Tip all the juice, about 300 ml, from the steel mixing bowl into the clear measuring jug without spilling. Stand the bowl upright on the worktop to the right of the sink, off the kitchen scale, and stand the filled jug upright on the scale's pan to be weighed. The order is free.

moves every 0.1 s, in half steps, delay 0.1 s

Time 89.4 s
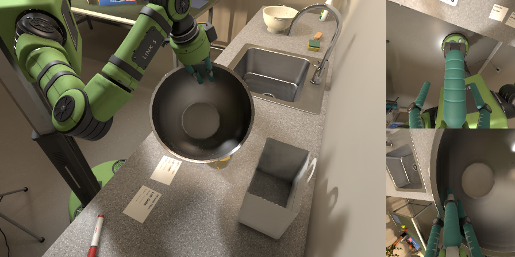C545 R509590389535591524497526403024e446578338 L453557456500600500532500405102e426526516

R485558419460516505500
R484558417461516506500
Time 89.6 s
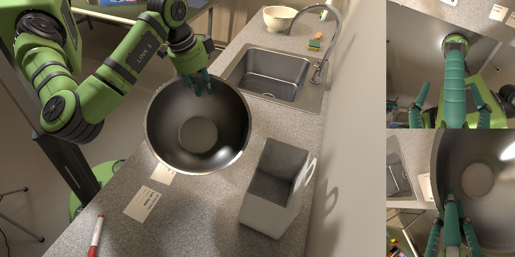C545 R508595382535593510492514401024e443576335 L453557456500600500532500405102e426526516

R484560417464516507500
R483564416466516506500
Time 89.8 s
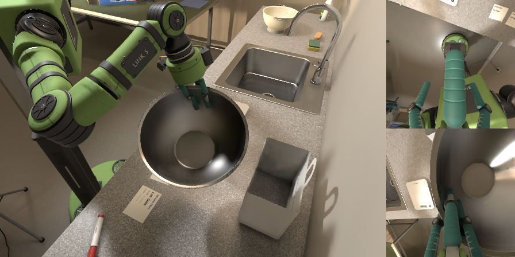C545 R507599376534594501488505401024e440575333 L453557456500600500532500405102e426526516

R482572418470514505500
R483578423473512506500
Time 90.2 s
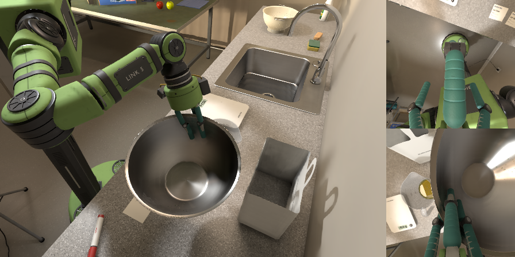C545 R504614359530593477478483404024e433571329 L453557456500600500532500405102e426526516

R485594455486506504500
R488594463491504504500
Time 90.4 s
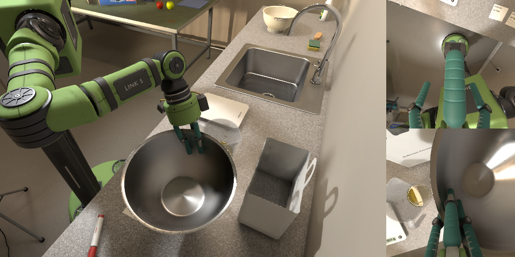C545 R503623353528591471476477406024e431569328 L453557456500600500532500405102e426526516

R490590473492502503500
R492582481
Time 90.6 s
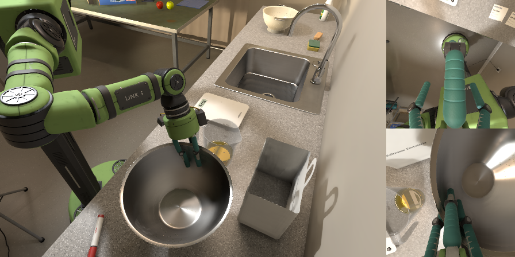C545 R502632349527591468475474407024e430569328 L453557456500600500532500405102e426526516

R492570488494500502500
R495556492
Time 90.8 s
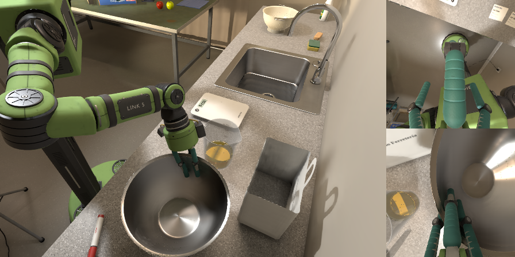C545 R501640347526591467475473407024e430570328 L453557456500600500532500405102e426526516

R495540496
R497526499
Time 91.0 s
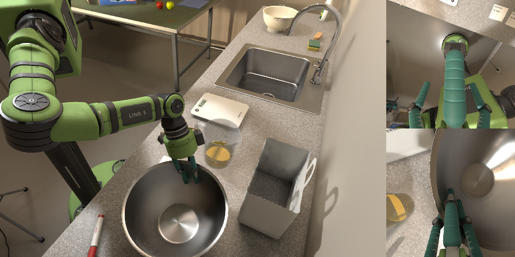C545 R500646346526590466475472407024e431573328 L453557456500600500532500405102e426526516

R497514499
R498510501
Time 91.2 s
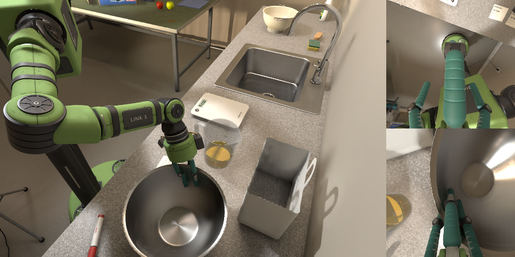C545 R500649346526590466475472407024e431574328 L453557456500600500532500405102e426526516

hold
R499506498500502500530
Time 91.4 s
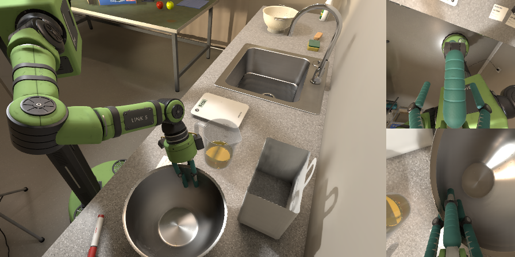C545 R500650346526590464475470408024e432575329 L453557456500600500532500405102e426526516

hold
hold
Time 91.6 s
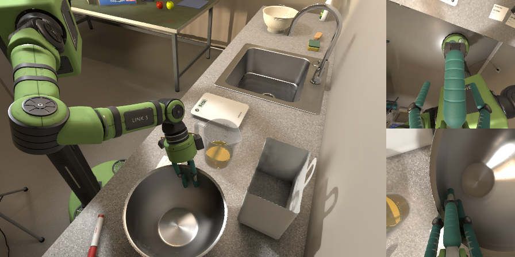C545 R500650346525590464475470408028e432575329 L453557456500600500532500405102e426526516

hold
hold
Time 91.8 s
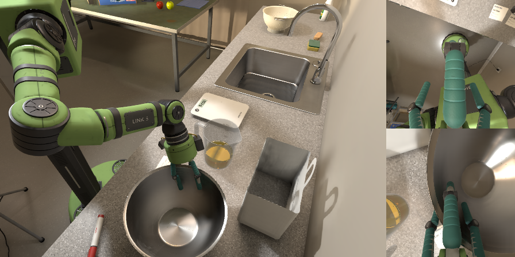C545 R500651346525590464475470408054e432575329 L453557456500600500532500405102e426526516

hold
hold
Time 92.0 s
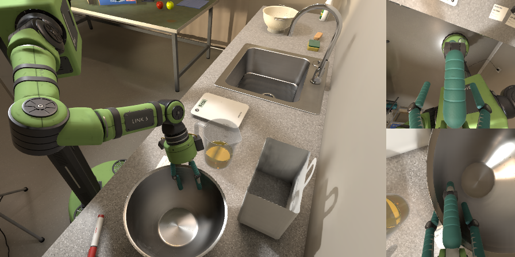C545 R500651346525590464475470408054e432575329 L453557456500600500532500405102e426526516

hold
hold
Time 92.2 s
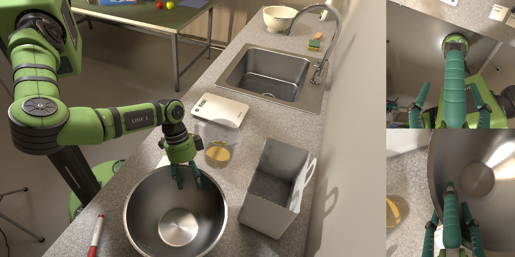C545 R500651346525590464475470408054e432575329 L453557456500600500532500405102e426526516

hold
R502500499
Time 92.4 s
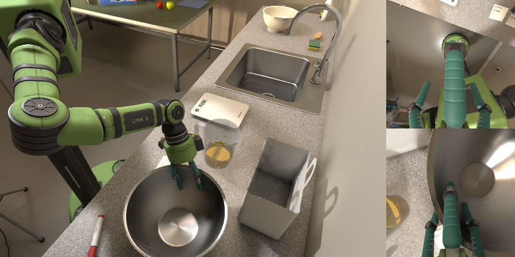C545 R500651346525590464475470408054e432575329 L453557456500600500532500405102e426526516

hold
hold
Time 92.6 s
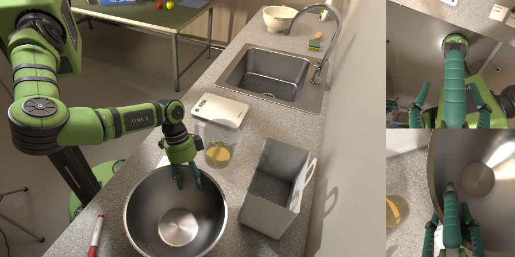C545 R500651346525590464475470408054e432575329 L453557456500600500532500405102e426526516

hold
R501488502500500500508
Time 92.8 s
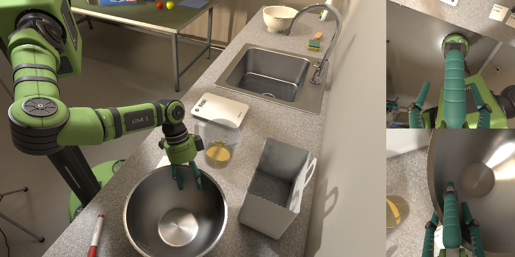C545 R500651346525590464474470408054e432575329 L453557456500600500532500405102e426526516

R502474503500500500514
R503448508
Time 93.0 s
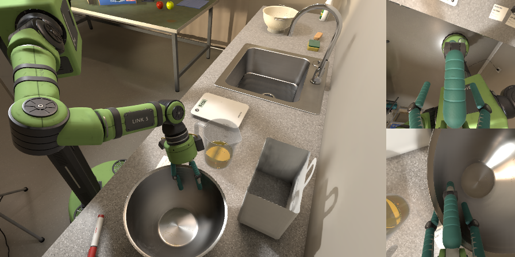C545 R500650346525590464475470408058e432575329 L453557456500600500532500405102e426526516

R504430514
R510412522503502501500
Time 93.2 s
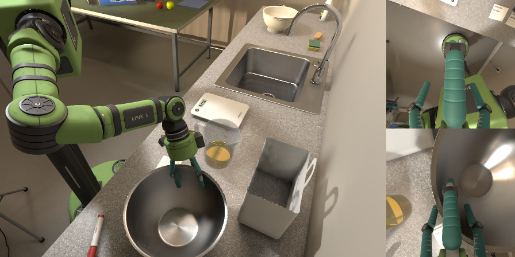C545 R501647346525590464475470408068e432574328 L453557456500600500532500405102e426526516

R512406530507506503500
R519410536512512504500
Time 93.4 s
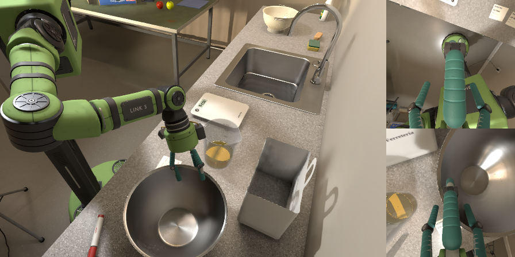C545 R501639348526590464474471408068e432572328 L453557456500600500532500405102e426526516

R523422540518516505500
R527444542523522506500e544534526
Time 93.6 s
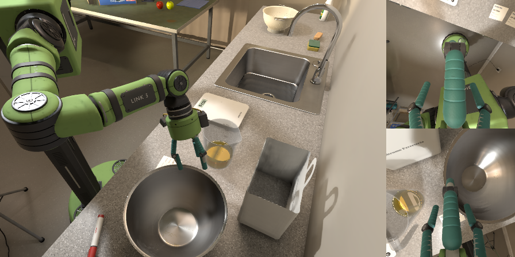C545 R503629351524591467472474408068e433573329 L453557456500600500532500405102e426526516

R528466544527526509503e546532530
R528486544527528509503e549532535
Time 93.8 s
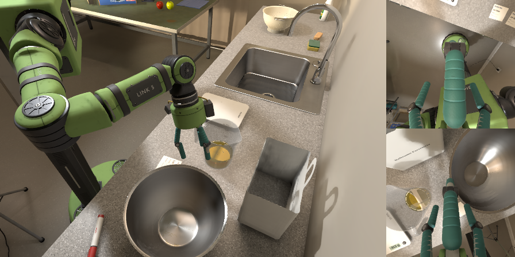C545 R505623355520594472466480408068e437576331 L453557456500600500532500405102e426526516

R528494544528528510503
R526498543528528510496
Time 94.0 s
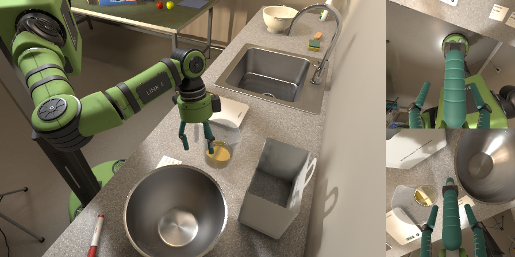C545 R508622359515597479458487410071e441579334 L453557456500600500532500405102e426526515

R526500543529528507495
R523502540526526507500
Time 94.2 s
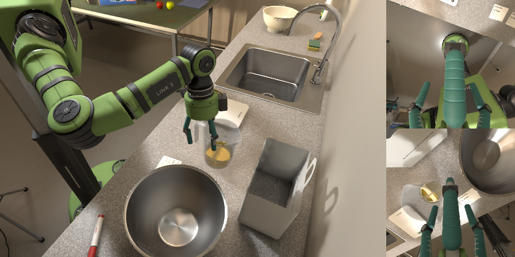C545 R510621363510599487451494413070e445582338 L453557456500600500532500405102e426526515

R522502533523524506500
R518500527518518505500
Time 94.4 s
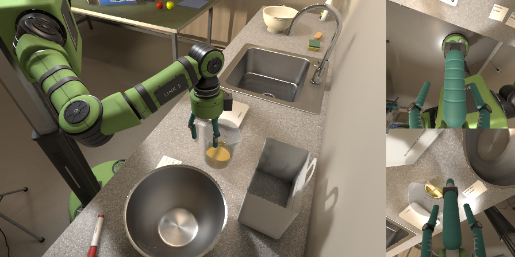C545 R512621367507600495443500418066e448584340 L453557456500600500532500405102e426526515

R512500518514512503500
R507500510
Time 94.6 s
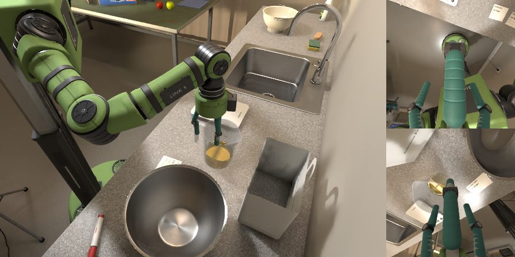C545 R514621370504600502438504422066e450585343 L453557456500600500532500405102e426526515

R502500503503504501500
hold
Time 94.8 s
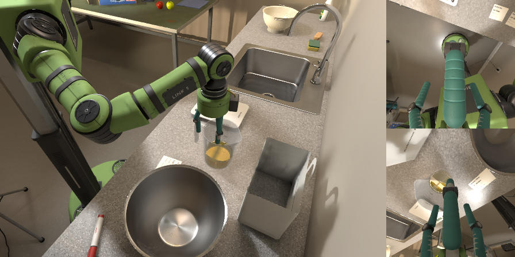C545 R515621371504600505436506423066e451585343 L453557456500600500532500405102e426526515

hold
hold
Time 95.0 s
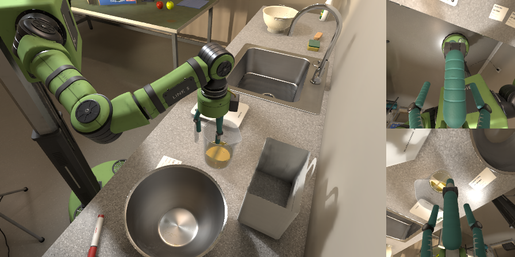C545 R515621371504600505435506424066e451586344 L453557456500600500532500405102e426526515

R500516500
R499532498
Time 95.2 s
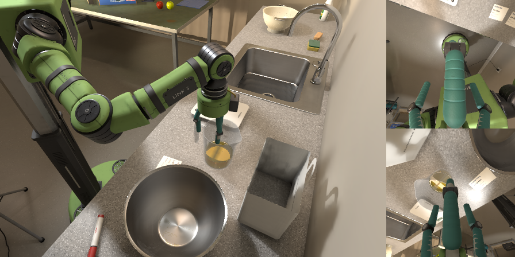C545 R515621371504600505435506424066e451586344 L453557456500600500532500405102e426526515

R498554497
R499564496500500500497
